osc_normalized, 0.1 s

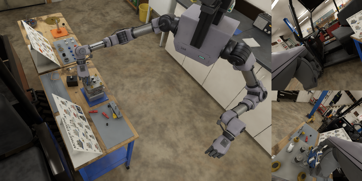R 445 -577 183, 5 -2 -100, 53 84 1, 31, tips 15 15 124, 23 79 125, 5 44 69, -12 41 61, -27 39 55. L 435 359 236, 32 -14 -94, -94 9 -34, 0, tips 21 -44 80, 20 -47 125, 5 -44 74, -11 -40 66, -27 -37 60. Base. Camera 1035 166 1256, -55 -30 -78, -57 81 9

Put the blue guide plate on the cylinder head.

[-0.003, 0.002, 0.007, -0.021, -0.066, 0.002, 0.67, 0.000, 0.000, 0.000, 0.000, 0.000, 0.000, 0.000, 0.000, 0.000, 0.000, 0.000, 0.000, 0.000, 0.000, 0.000, 0.000, 0.000, 0.000, 0.000, 0.000, 0.000, 1.00, 0.000, 0.000, 0.000, 0.000, 0.000, 0.000, 0.000, 0.000, 0.000, 0.000, 0.000, 0.000, 0.000, 0.000, 0.000, 0.000, 0.000, 0.000]
